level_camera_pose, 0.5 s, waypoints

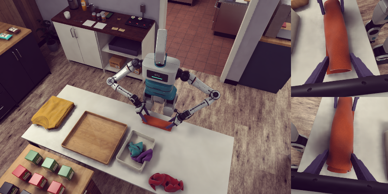R 7 1693 1128, 46 83 -31, -36 -14 -92, 76. L 215 1693 1050, -55 83 9, 36 14 92, 70. Base. Camera 1721, 0 77 64, 100 1 0
R502923532546583469464486408076 L554923513445583509536514592070 B500500500

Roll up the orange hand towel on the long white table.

R502923532546583469464486408073 L554923512445583509536514592070
